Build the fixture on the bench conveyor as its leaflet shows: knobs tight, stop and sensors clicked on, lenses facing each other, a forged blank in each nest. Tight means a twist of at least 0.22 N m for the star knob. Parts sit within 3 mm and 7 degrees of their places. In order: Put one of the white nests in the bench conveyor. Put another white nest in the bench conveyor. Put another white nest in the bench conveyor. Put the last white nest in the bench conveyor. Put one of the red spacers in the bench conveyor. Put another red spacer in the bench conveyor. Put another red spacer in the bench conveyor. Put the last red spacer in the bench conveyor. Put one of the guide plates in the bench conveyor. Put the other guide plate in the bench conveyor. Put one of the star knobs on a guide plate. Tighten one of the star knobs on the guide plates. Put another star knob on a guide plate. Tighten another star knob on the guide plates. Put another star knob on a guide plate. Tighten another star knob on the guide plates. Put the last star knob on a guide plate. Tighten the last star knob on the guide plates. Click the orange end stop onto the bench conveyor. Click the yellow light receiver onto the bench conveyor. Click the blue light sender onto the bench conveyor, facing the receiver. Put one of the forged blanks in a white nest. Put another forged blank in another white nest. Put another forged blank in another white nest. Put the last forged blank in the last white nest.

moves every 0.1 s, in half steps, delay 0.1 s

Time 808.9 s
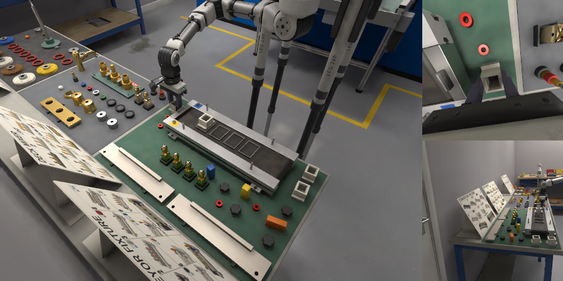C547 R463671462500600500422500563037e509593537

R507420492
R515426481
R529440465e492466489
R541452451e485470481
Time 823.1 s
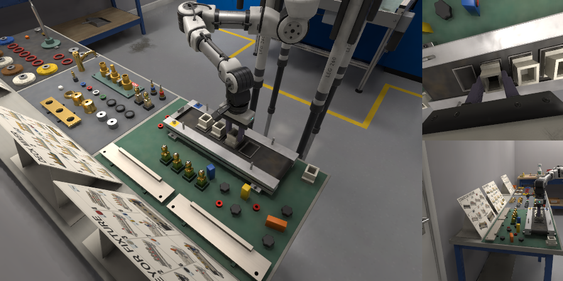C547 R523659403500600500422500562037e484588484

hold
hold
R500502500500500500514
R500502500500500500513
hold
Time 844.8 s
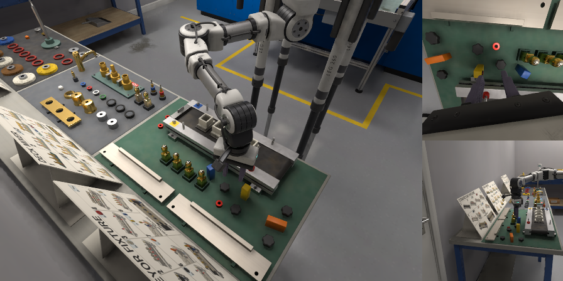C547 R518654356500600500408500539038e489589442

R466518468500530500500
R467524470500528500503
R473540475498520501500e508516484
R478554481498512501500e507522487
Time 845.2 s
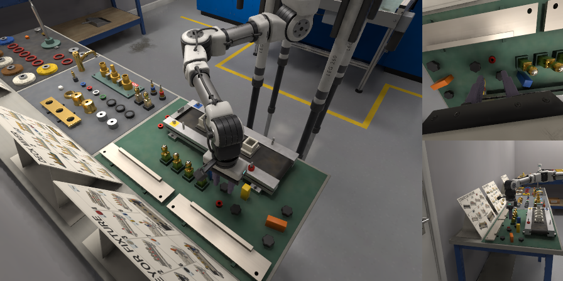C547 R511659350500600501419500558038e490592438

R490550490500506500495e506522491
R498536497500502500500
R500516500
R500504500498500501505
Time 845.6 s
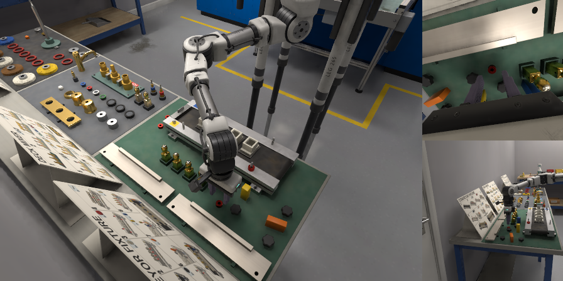C547 R509668348500600501421500561041e492597436

hold
hold
hold
hold
R499512498
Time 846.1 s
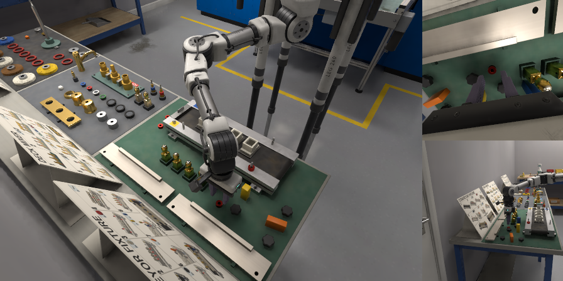C547 R509668348500600500421500561036e492597436

R499526496
R500532497
R500532497
R500530497
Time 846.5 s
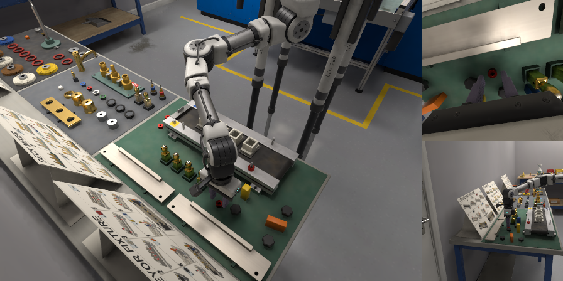C547 R509673348500600500421500561036e492599435

R502528499
R500518500
hold
R500500500
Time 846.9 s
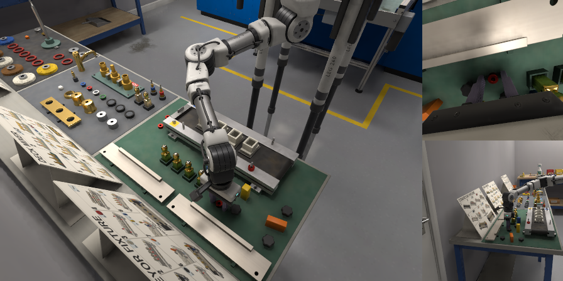C547 R509678347500600500421500561036e493603435

hold
R500500500500500500464
hold
hold
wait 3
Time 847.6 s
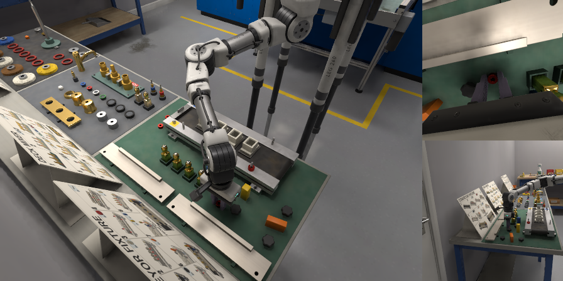C547 R509678347500600500421500561021e493603435

hold
hold
R500482500
R498460501e495474504
R500436503e492460506
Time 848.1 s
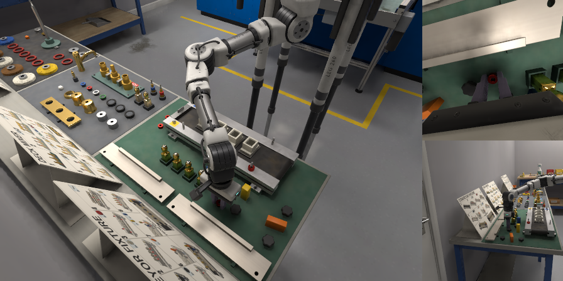C547 R509676347500600500421500561021e493602435

R505420506e492456506
R515418516e489458516
R525420526e489460521
R536434538e488468524
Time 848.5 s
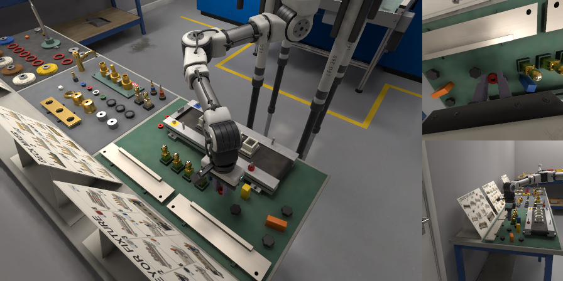C547 R511659350500600500421500561021e491593437

R545446546e487472530
R551466554e487482532
R553480560e488488534
R557488565e488492534
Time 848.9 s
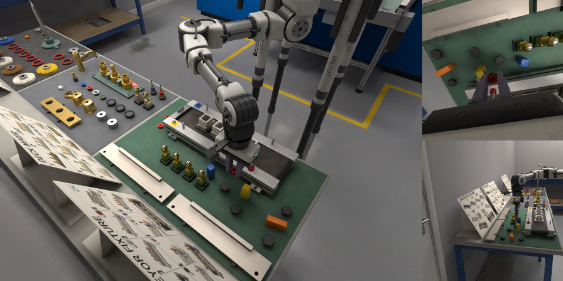C547 R521649360499600499421500561021e488587444

R560488565e490494530
R562492566e492496526
R564500567e494500522
R565502569e493500523
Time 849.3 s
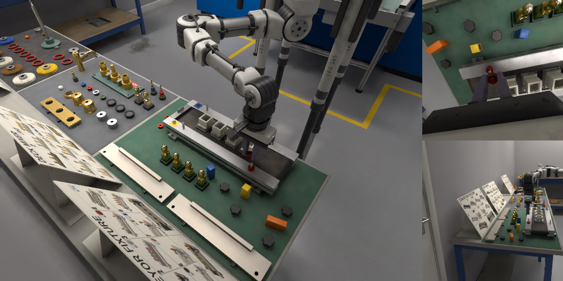C547 R534647374499600500421500561021e486586450

R563502570e495500519
R561502570e497500515
R559504568e497502510
R561510567e498504504
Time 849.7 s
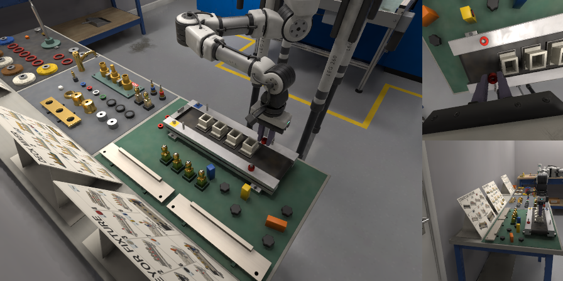C547 R547648389499600500421500561021e485586455

R557516562
R537520539
R514520515
R501514502
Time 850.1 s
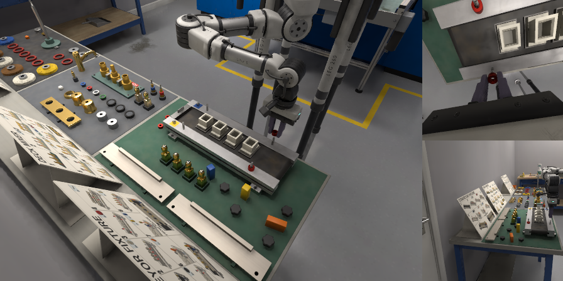C547 R557651399500600500421500561021e485587454

hold
R500500500
hold
hold
R500504497
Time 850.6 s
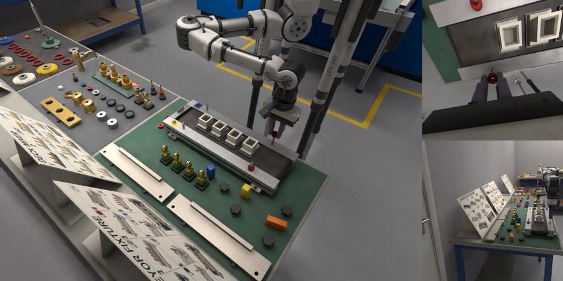C547 R557652399500600500421500561021e485588454

R500506497
R500510497
R499512498
R499514498
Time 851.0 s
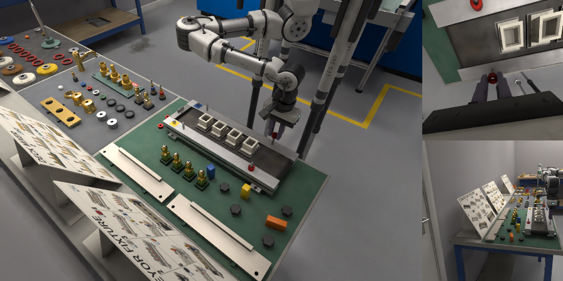C547 R557654399500600500421500561021e485589454

R500512500
R502510499
R500508500
R500506500
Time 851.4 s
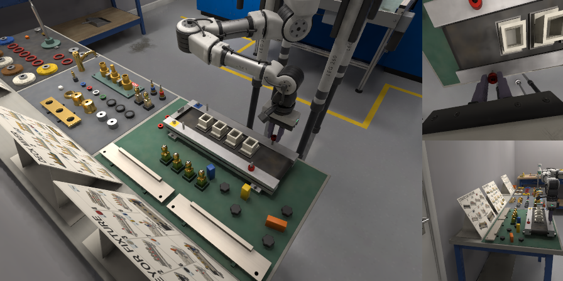C547 R557656399500600500421500561021e485590454

hold
hold
hold
R500510500
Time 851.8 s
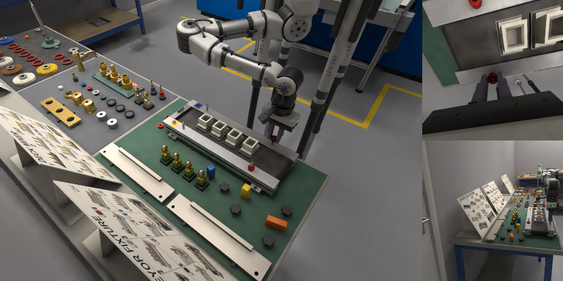C547 R557657399500600500421500561021e485591454

R500518500
R500522500
R500522500
R500520497
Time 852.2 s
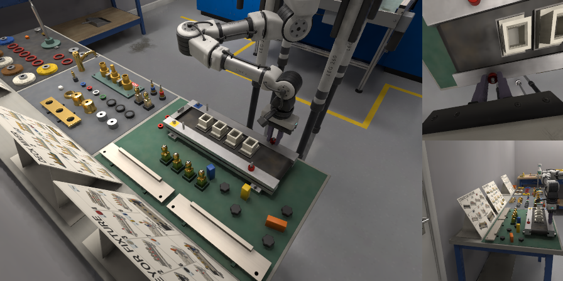C547 R557661399500600500421500561021e485593454

R500518497
R502512499
hold
hold
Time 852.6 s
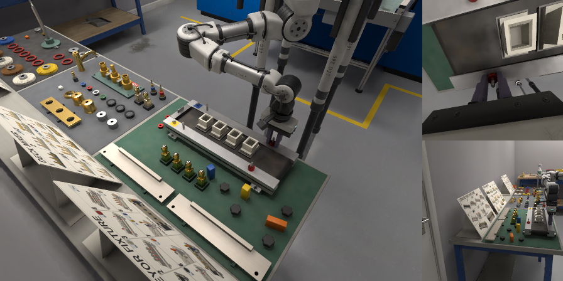C547 R557663399500600500421500561021e486595454

R500498500
R500496500500500500515
R500496500500500500513
hold
hold
